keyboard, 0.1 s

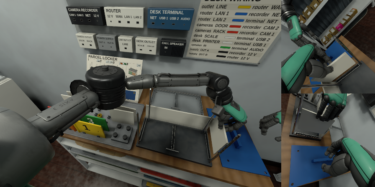R 500 423 227, 0 100 0, -70 0 71, 25, tips 15 27 124, 21 67 126, 4 67 125, -12 67 122, -27 70 109. L 328 415 256, 3 100 4, -92 1 40, 1, tips 15 -39 125, 21 -56 126, 4 -55 125, -13 -53 122, -28 -52 109. Base. Head 15 40. Camera 615, -1 67 74, 100 1 0

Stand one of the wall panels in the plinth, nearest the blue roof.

R> x1 L> f10 x1
